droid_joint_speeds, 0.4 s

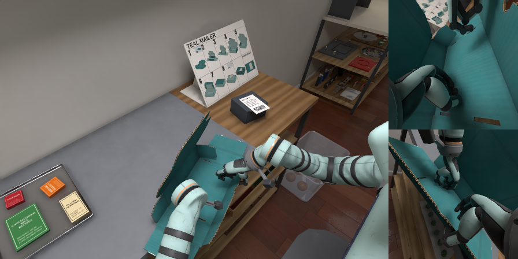R joints 33 27 -30 129 65 -116 65, 422 -81 898, 2 1 -100, 87 49 2, 25, tips 13 13 90, 13 66 91, 5 36 62. L joints 45 30 -41 108 62 -91 51, 485 40 851, -1 0 -100, -80 60 1, 1, tips 16 -31 89, 15 -51 89, 5 -36 58. Torso joints 235. Base. Camera 170 332 1575, 52 -51 -68, -70 -72 0

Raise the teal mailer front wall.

[0.06, -0.02, 0.02, -0.20, -0.04, 0.09, -0.06, 0.70, 0.006, 0.000, 0.000, 0.000, 0.000, 0.000, 0.000, 0.000, 0.000, 0.00, -0.01, 0.00, -0.01, -0.01, 0.01, -0.01, 0.95, -0.002, 0.003, 0.000, 0.000, -0.005, 0.002, 0.000, 0.000, 0.004, 0.000, 0.000, 0.000, 0.000]
